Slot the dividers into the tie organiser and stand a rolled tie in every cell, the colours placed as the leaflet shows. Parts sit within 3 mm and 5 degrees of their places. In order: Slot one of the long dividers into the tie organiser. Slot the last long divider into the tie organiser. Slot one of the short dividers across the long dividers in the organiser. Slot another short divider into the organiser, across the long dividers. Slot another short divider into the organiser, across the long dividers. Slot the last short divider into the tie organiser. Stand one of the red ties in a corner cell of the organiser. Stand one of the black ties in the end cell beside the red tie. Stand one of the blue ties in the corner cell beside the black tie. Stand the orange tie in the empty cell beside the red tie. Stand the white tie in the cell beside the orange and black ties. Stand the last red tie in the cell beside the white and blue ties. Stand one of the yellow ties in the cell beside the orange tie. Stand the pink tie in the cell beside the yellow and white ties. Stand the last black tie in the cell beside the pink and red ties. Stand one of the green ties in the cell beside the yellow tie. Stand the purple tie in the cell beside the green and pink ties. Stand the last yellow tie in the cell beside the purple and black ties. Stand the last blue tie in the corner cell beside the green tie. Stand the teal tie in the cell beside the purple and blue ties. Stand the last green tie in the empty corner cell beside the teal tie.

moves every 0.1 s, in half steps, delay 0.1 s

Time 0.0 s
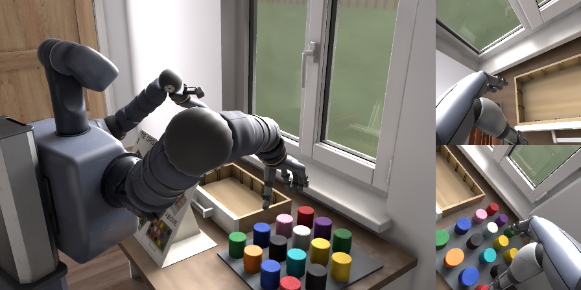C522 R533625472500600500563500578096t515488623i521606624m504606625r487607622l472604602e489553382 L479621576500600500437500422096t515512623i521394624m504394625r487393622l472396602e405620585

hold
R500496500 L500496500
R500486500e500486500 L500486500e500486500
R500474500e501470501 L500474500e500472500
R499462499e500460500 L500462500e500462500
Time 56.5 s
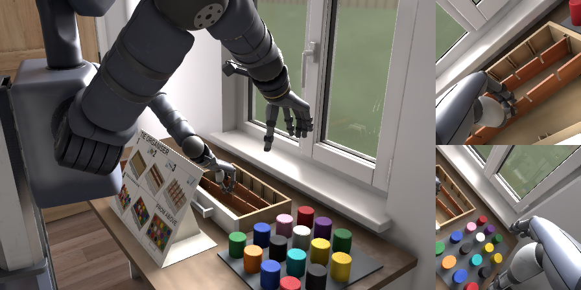C522 R532587471500600500564500577096t515488623i521606624m504606625r487607622l472604602e489504386 L502674568506600501415506448000t517461624i525445626m507446625r489457556l478458551e428580597

Lt500502499i500496499m500496499
Li500497500m500497500
Li500498500
Lt499501501i499499500r500501502l500502504
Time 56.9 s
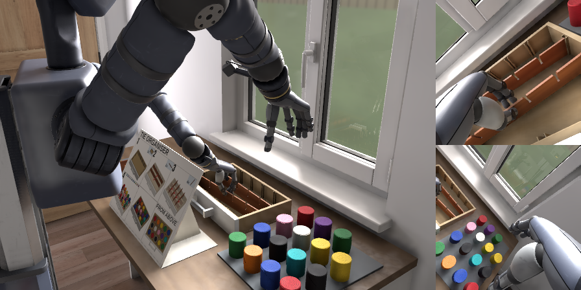C522 R533588471500600500564500577096t515488623i521606624m504606625r487607622l472604602e489504386 L502674568506600501415506448006t517463624i525441626m507442625r489457556l478458551e428580597

Lt499502501r500502506l500501503
Li499500499r500501504l501502506
Lt499501500m500499500l501500503
Li500501500r500500502l500500503
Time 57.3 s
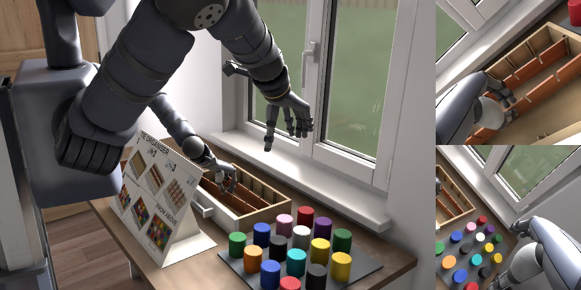C522 R533588471500600500564500577096t515488623i521606624m504606625r487607622l472604602e489504386 L502674568506600501415506448008t516464624i524441625m507442625r490459561l478460556e428580597

Ll500500502
Lr500500502
Lr500500502
Ll501500501
Lr500500502
L501500502
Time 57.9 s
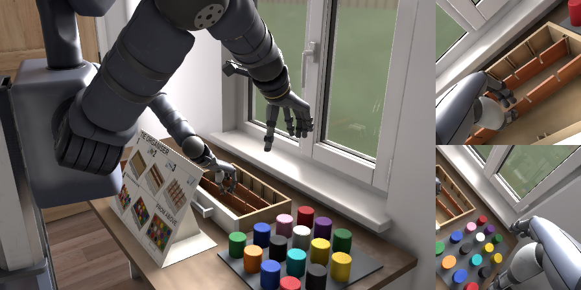C522 R533588471500600500564500577096t515488623i521606624m504606625r487607622l472604602e489504386 L502674568506600501415506448008t515465624i524442626m507441625r490459564l478460558e428580597

Lr500501501l500501501
hold
Lr500501501
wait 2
L497500499500498500500
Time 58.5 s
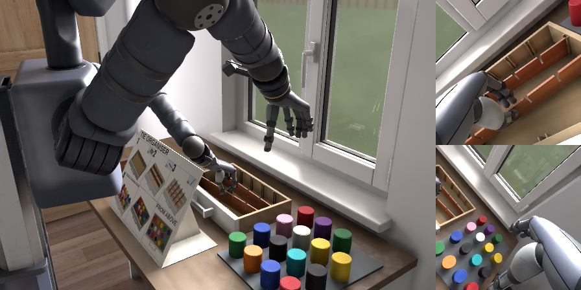C522 R533588471500600500564500577096t515488623i521606624m504606625r487607622l472604602e489504386 L502674568506600501415506448008t515465624i524442626m507441625r490460566l479461560e428580597

L497500499501494502500e511498498
L499502498501490502500e514498496
L501502497501488502500
L501504497499488503500
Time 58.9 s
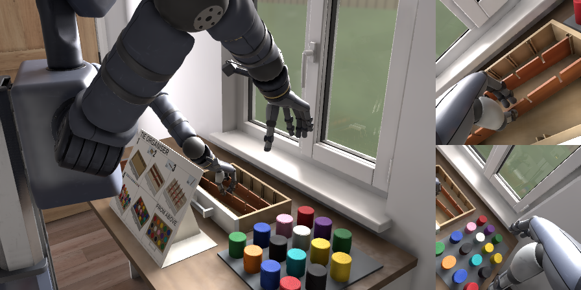C522 R533587471500600500564500577096t515488623i521606624m504606625r487607622l472604602e489505386 L502675568505600502418505443008t515465624i524442626m507441625r490460566l479461560e430580597

L501504497499488503500
L500502500501486502500
L499502498501486502500
L499502498501490502500
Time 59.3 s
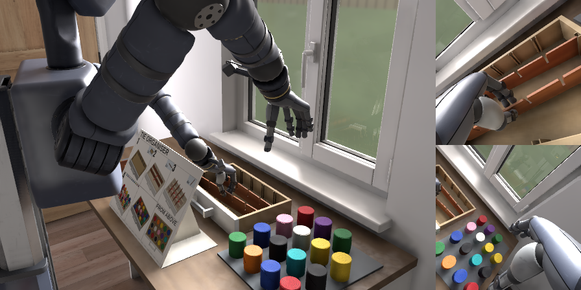C522 R533588471500600500564500577096t515488623i521606624m504606625r487607622l472604602e489504386 L502675568504600502424504435008t515465624i524442626m507441625r490460566l479461560e432582596

L502500499501494502500
L500500500500496500500
L500500500
hold
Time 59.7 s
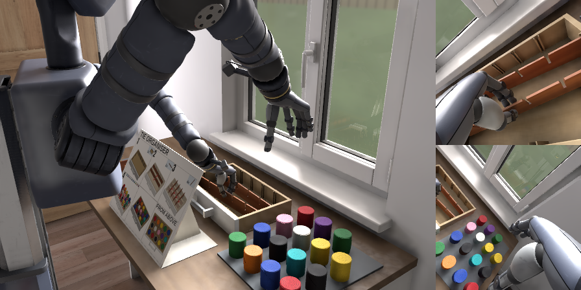C522 R533588471500600500564500577096t515488623i521606624m504606625r487607622l472604602e489504386 L502676568503600503427504432008t515465624i524442626m507441625r490460566l479461560e433582595

hold
L500500500500502500500t500495500i500506500m500504500
hold
L501498502500504500500t500495500i500506500m500505500
Lt500499500i499502500m499500500
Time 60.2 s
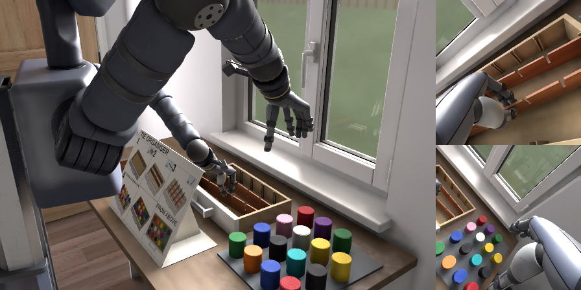C522 R533588471500600500564500577096t515488623i521606624m504606625r487607622l472604602e489504386 L502676567503600503426504432002t515462625i524445626m507444625r490460566l479461560e433583595

L500500500500504500500t501484493i497508496m499507496r500499498l500499499
Lt504468484i496515492m499513492r500500497l501500497
Lt506460476i495521489m498519489l501500497
Lt506462477r500500497l501499497
